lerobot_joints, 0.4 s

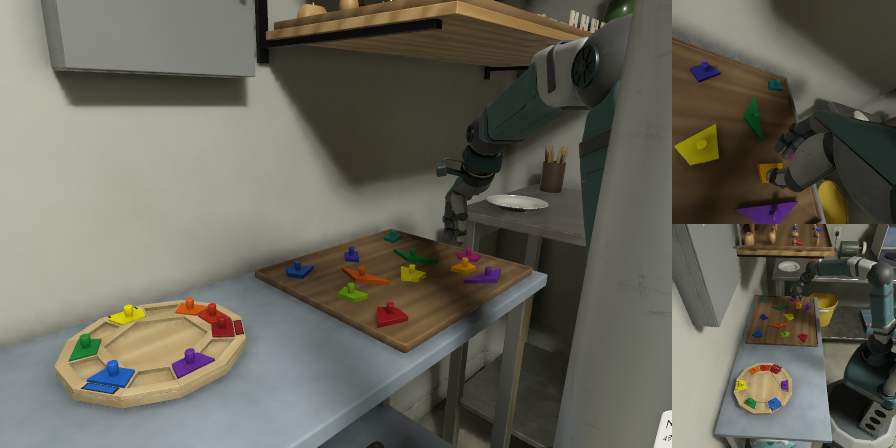R joints 10 13 98 40 0, 598 -75 86, -13 3 -99, 98 -17 -14, 24, tips 15 27 125, 24 66 125, 6 66 125. Torso joints 395. Base. Camera -216 356 367, 94 -20 -28, -20 -98 1
{"j1.pos": 9.6, "j2.pos": 13.3, "j3.pos": 97.7, "j4.pos": 39.8, "j5.pos": 0.2, "grip.pos": 25, "thumb_x.pos": 14.8, "thumb_y.pos": 26.9, "thumb_z.pos": 124.6, "index_x.pos": 23.8, "index_y.pos": 66.1, "index_z.pos": 124.9, "middle_x.pos": 6.4, "middle_y.pos": 66.0, "middle_z.pos": 125.1, "t1.pos": 394.8, "forward.pos": 0.0, "left.pos": 0.0, "turn_left.pos": 0.0}

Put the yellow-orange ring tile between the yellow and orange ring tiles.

{"j1.pos": 12.5, "j2.pos": 15.0, "j3.pos": 96.0, "j4.pos": 39.8, "j5.pos": -0.2, "grip.pos": 25, "thumb_x.pos": 14.7, "thumb_y.pos": 27.0, "thumb_z.pos": 124.6, "index_x.pos": 23.9, "index_y.pos": 66.2, "index_z.pos": 124.8, "middle_x.pos": 6.4, "middle_y.pos": 66.1, "middle_z.pos": 125.8, "t1.pos": 394.8, "forward.pos": 0.0, "left.pos": 0.0, "turn_left.pos": 0.0}
